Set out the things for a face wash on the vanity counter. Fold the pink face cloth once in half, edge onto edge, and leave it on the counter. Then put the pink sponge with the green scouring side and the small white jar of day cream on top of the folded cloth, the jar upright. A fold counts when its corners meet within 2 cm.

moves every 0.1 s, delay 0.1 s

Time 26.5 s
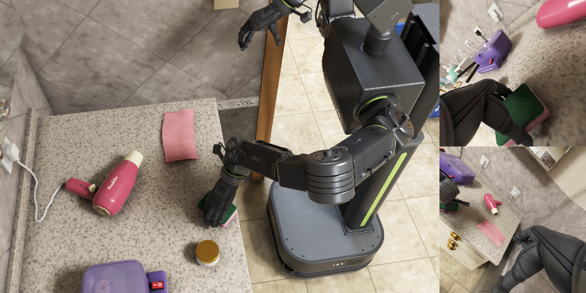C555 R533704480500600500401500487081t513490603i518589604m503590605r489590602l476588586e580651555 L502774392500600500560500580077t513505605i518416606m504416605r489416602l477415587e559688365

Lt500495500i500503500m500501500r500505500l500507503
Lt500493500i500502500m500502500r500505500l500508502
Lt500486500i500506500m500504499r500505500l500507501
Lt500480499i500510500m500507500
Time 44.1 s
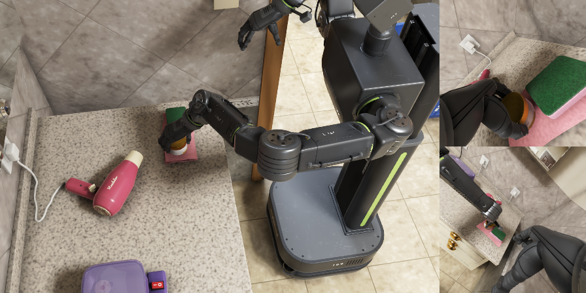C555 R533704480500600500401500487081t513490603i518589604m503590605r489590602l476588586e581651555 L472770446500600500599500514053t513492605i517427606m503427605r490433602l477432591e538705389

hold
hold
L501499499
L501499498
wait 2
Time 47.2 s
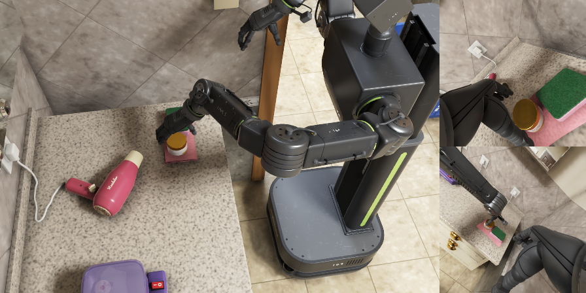C555 R533704480500600500401500487081t513490603i518589604m503590605r489590602l476588586e581651555 L475756445500600500599500514081t513511603i518414605m503410606r490410602l476412585e542696386

L546475481e525478470
L553479478e531471469
L555482477e534471470
L553484478e536471475
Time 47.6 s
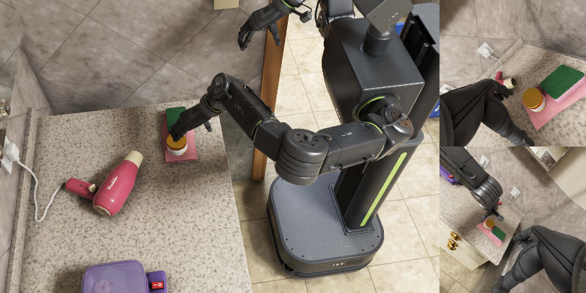C555 R533704480500600500401500487081t513490603i518589604m503590605r489590602l476588586e581651555 L487748440499600500599501514081t513511603i518414605m503410606r490410602l476412585e549690378

L548486480e534476478
L539488484
L530491488
L518495493
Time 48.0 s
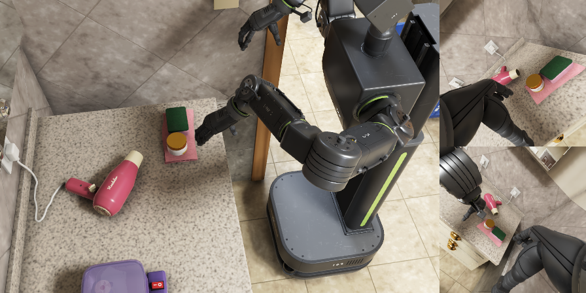C555 R533704480500600500401500487081t513490603i518589604m503590605r489590602l476588586e580651555 L505742432499600501599501514081t513511603i518415605m503410606r490410602l476412585e562680368

hold
hold
hold
hold
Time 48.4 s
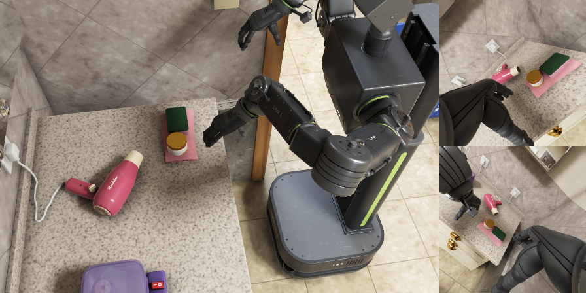C555 R533704480500600500401500487081t513490603i518589604m503590605r489590602l476588586e580651555 L508742431500600500599500514081t513511603i518415605m503410606r490410602l476412585e563680367

hold
hold
hold
hold
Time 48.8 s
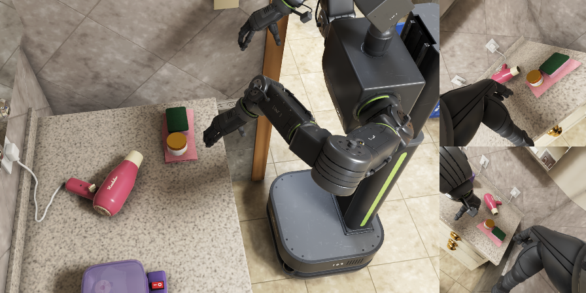C555 R533704480500600500401500487081t513490603i518589604m503590605r489590602l476588586e580651555 L508742431500600500599500514081t513511603i518415605m503410606r490410602l476412585e563680367

hold
hold
hold
hold
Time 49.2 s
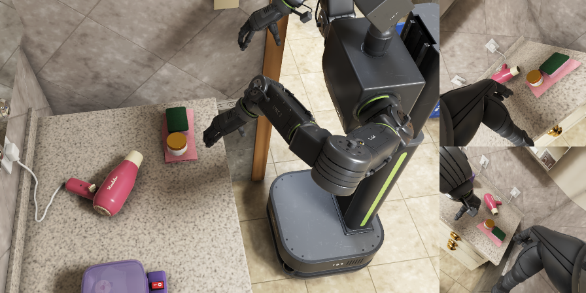C555 R533704480500600500401500487081t513490603i518589604m503590605r489590602l476588586e580651555 L508742431500600500599500514081t513511603i518414605m503410606r490410602l476412585e563680367

done
